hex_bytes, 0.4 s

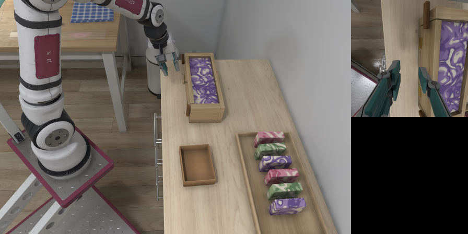R 7 689 774, 27 96 11, 96 -28 3, 33. Camera 1663, 3 79 62, 100 -4 0

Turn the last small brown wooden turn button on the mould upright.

B7582E801800800800B8B
